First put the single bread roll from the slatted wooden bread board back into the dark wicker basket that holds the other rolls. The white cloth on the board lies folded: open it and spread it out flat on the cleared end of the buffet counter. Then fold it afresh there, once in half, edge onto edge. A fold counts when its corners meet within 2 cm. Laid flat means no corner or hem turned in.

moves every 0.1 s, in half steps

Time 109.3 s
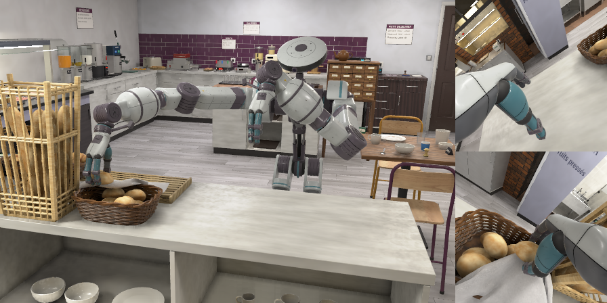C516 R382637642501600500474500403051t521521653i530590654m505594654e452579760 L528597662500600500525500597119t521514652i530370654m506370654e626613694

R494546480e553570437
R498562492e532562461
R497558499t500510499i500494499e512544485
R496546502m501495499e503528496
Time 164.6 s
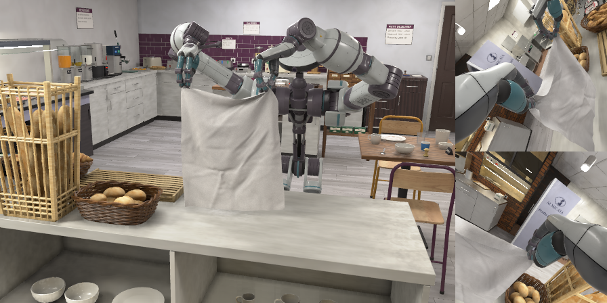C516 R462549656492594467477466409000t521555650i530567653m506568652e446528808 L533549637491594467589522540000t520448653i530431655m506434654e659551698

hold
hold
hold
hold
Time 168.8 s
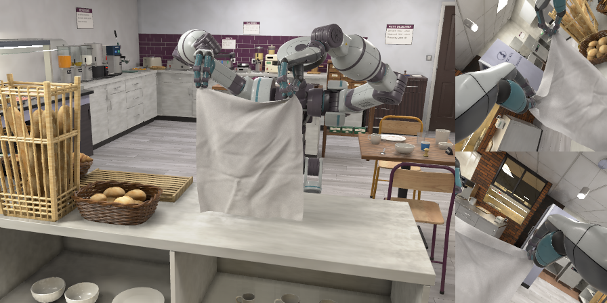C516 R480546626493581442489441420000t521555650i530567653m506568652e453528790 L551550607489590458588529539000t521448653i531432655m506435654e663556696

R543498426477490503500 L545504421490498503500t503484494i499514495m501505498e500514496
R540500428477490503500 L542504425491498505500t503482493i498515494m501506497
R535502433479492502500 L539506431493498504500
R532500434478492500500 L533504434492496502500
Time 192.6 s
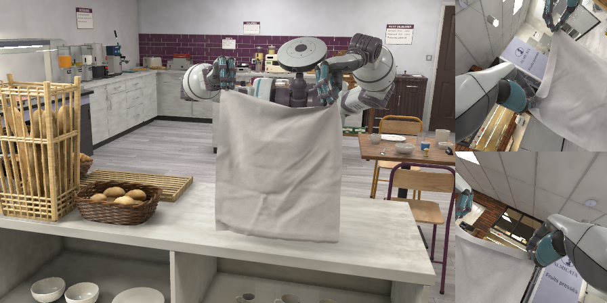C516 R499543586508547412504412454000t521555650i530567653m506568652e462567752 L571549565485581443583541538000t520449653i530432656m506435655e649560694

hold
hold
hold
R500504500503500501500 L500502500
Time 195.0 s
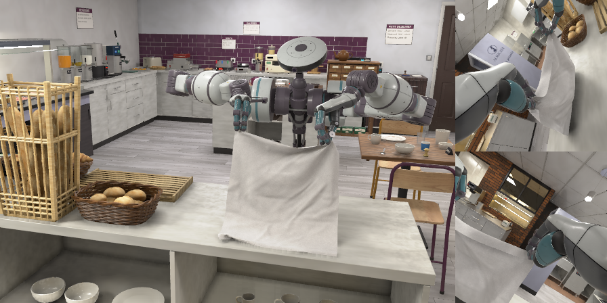C516 R512586634493577437490437423000t521555650i530567653m506568652e444564776 L584590612490592461591524533000t520448653i529432656m506436655e698580702

R519560569523508497500 L518560570514512493500
R519564569526506498500e495496512 L517562568514512493500
R519562569526506498500e494502510 L518560567514512493500
R518562567525508496500 L518562567514512493500
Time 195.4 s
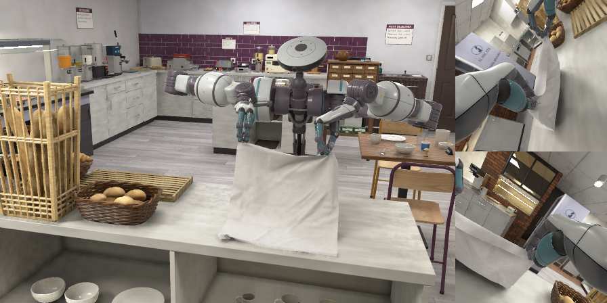C516 R516599649492587451485450415000t521555650i530567653m506568652e442564780 L588603627492595470595516527000t520448653i529432656m506436655e707585707

R518564567523508497500 L517562568514512493500t503480492
R520564566523506497500 L518564565514514493500e530518519
R519566564524506494500 L518566565514514493500e527516518
R517568563524506494500 L517566563512514494500e527522518
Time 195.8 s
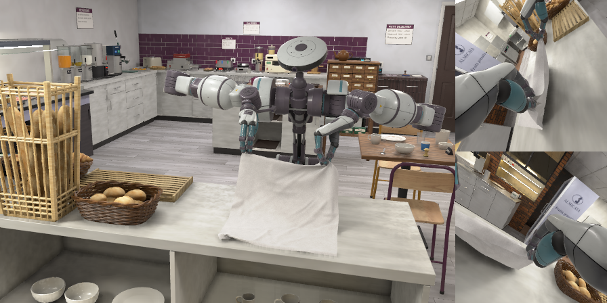C516 R520614664493594466479465409000t521555650i530567653m506568652e440564781 L591617642495598479598509519000t520448653i529432656m506436655e714589711

R517570563522504495500 L515568564513514495500e524524517
R516570562522504495500 L516566562513512495500e525522519
R517566559521504496500 L515564560513512495500e523520518
R516564557519502497500 L516562557512512496500
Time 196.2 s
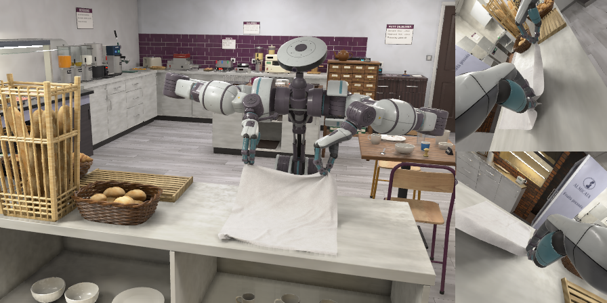C516 R523627676495597478476478405000t521555650i530567653m506568652e439567782 L594630654497599487599505512000t520448653i529432656m506436655e719594715

R514562554516502496500 L514562554512510496500
R514562554516500496500e493522504 L514560554510510497500t503482494i500515495m500506497
R514564554516500496500 L512560554510510497500t503484495i500513495m500505497
R514562554516500496500 L513558552510510497500t502490497i500509497m500503498
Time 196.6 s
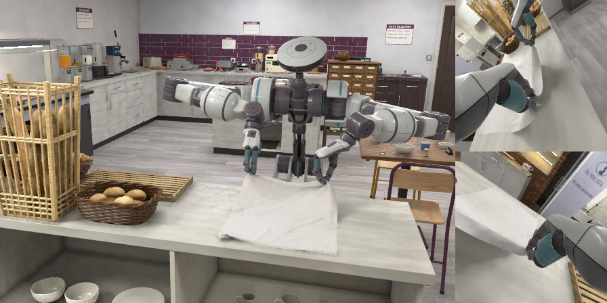C516 R526641688497599489475489404000t521555650i530567653m506568652e438572783 L597643666498600494600502504000t520449654i530433656m505436655e724599719

R513558552514500497500 L514556549508510498500i499509497
R512554546514500497500 L513554547507508496500e517510516
R510542537512500496500 L510542537505506497500
R506530526508500498500 L506528526505504497500t502488496i499510496m501504498
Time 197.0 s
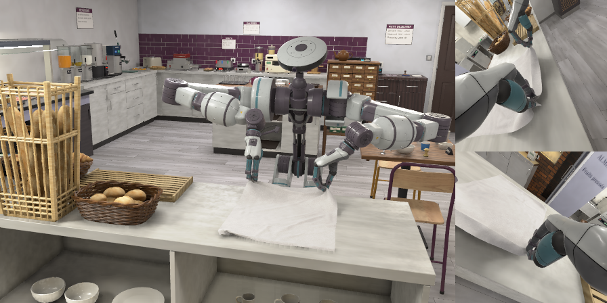C516 R529653699500600499475499403000t521555650i530567653m506568652e438575783 L600654677500600499600500498000t520449654i530432656m505436654e727602722

R502516513e501496497 L503516514t502489497m501503499
L502504504503502501500
R500500500
L500500500
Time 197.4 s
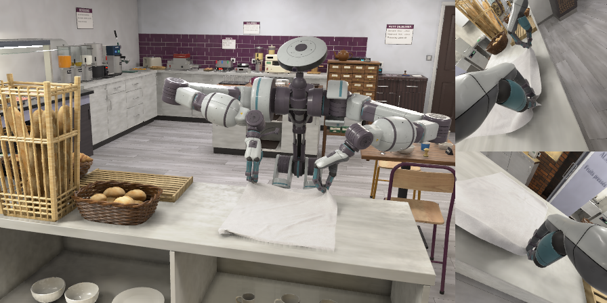C516 R530654700500600500475500403000t521555650i530567653m506568652e438574783 L601656678500600500600500497000t520448654i530432656m506435655e728603723

hold
hold
hold
hold
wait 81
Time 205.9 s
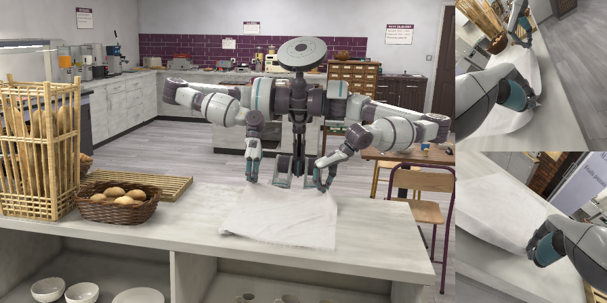C516 R529654700500600500475500403000t521555650i530567653m506568652e438574783 L600656678500600500600500497000t520448654i530432656m506435655e727603722

R501518502 L503516501
R501536502 L505530502
R500542500e505502488 L504536500
R498536496e507486487 L503532496
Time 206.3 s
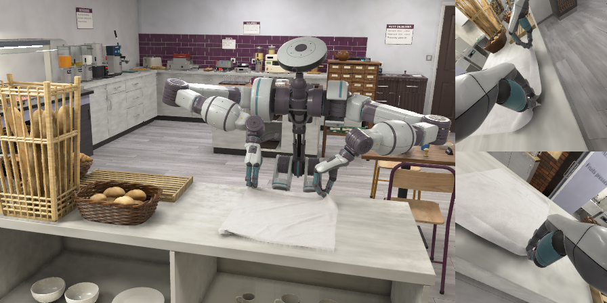C516 R529661700500600500475500403000t521555650i530567653m506568652e438576781 L601662678500600500600500497000t520448654i530432656m506435655e728605723

R498532492 L500528496
R498526492 L498522496
R498518496 L497516499
hold
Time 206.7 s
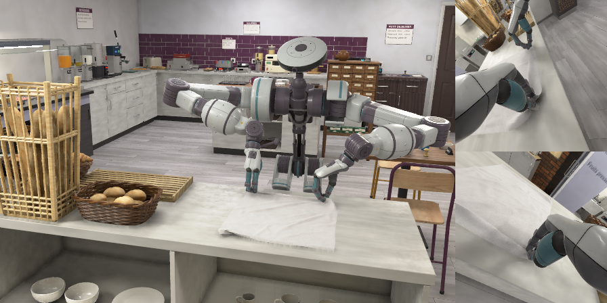C516 R529666699500600500475500403000t521555650i530567653m506568652e439576779 L601666677500600500600500497000t520448654i530432656m506435655e727607723

hold
hold
hold
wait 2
L500502500
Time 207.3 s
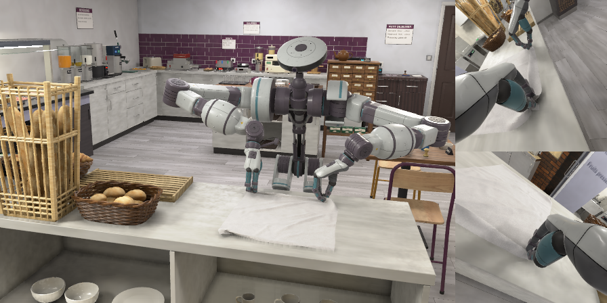C516 R529666699500600500475500403000t521555650i530567653m506568652e439576779 L601665677500600500600500497000t520448654i530432656m506435655e727607723

R500502500
L500502500
R500504500 L500502500
hold
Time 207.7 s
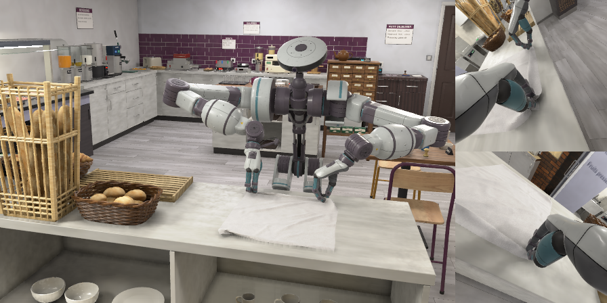C516 R529666699500600500475500403000t521555650i530567653m506568652e439576779 L601666677500600500600500497000t520448654i530432656m506435655e727607723

R500502500t502507498m500499500
R500502504t502505499i500495498 L504498500t501495498i500507498m500501499
R502502508t502504499i500496498m500500501 L509498500t501498499i500506498
R500498509t502500500i500498499m500501500 L512498501t501504500i500500499m500496500
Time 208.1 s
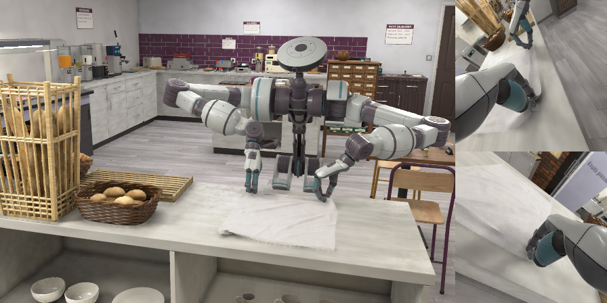C516 R529667700500600500475500403000t520555650i530567653m506568653e439576779 L602666677500600500600500497000t521449654i530432656m506435655e728607723

R500494509t501493502i500502500m500503501 L512500501t501501500i500503499m500499500
R500494509t501486503i500507501m500507501 L512500501t501504500i500499499m500496500
R502498508t501489503i500505502m500504502 L510500502t501501499i500501499m500499500
R502500508t500490502i500507501m500506501 L510500502t501505499i500497499m500496500
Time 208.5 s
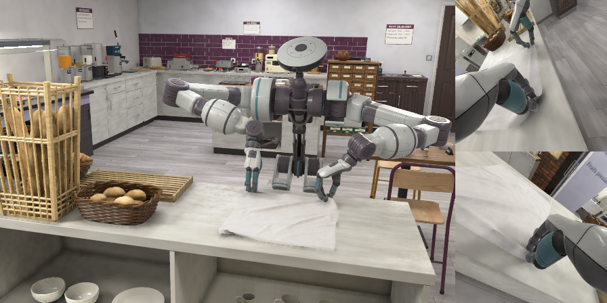C516 R529666701500600500475500403008t521544653i530573654m506574654e439576780 L604665677500600500600500497000t521452653i530432655m506432654e730607725

R503500510t500496501i500503501m500502501 L512500501t500501500i500499500m500499500
R503500510t500495500i500505500m500505500 L512500501t500504500i500495500m500496500
R502500508t500499500i500501500m501500500 L510500502i500497500
R500500509t500496500i500503500m500503500 L510500502t500505500i500494500m500494500
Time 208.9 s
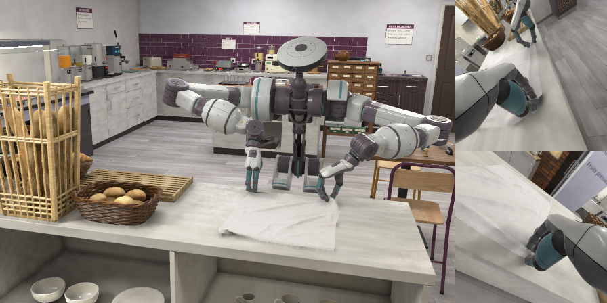C516 R530666703500600500475500403018t521539653i530577655m506578655e438576781 L607665678500600500600500497006t521455653i530429654m506428655e731607726

R500500509t500499500i500501500m500501500 L510500502t500502500i500498500m500499500
R502500508t500496500i500505500m500504500 L513500503t500504500i500496500m500496500
R502500508t500493500i500507500m500507500 L512500501t500506500i500494500m500494500
Lt500509500i500491500m500491500
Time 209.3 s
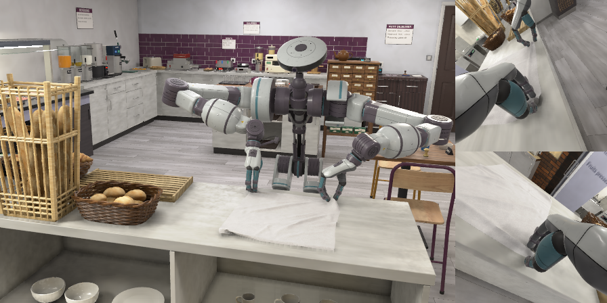C516 R530666705500600500475500403026t521535653i530582655m506581655e438576782 L609665678500600500600500497016t521460653i530424654m506424654e733606728

R501500502 Lt500511500i500489500m500489500
R500500500 Lt500512500i500489500m500489500
Lt500512500i500489500m500489500
Lt500512500i500489500m500489500
